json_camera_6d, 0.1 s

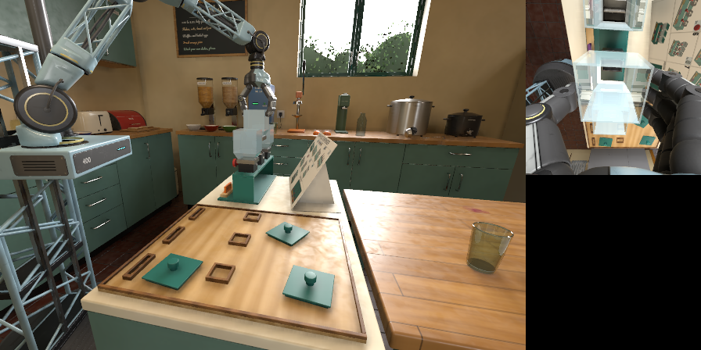R -26 -290 1076, -1 96 27, 97 7 -23, 90, tips 0 -59 176, 30 54 178, 0 54 178, -30 54 178. Base. Camera 394, 1 -96 -28
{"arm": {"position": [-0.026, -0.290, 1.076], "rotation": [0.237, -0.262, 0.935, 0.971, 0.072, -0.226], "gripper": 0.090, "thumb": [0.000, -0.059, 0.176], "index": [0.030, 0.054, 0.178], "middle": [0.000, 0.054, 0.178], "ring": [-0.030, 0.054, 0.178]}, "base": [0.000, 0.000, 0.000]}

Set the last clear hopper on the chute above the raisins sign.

{"arm": {"position": [-0.028, -0.246, 1.088], "rotation": [0.237, -0.271, 0.933, 0.972, 0.067, -0.227], "gripper": 0.075, "thumb": [0.000, -0.030, 0.173], "index": [0.030, 0.037, 0.177], "middle": [0.000, 0.037, 0.177], "ring": [-0.030, 0.037, 0.177]}, "base": [0.000, 0.000, 0.000]}
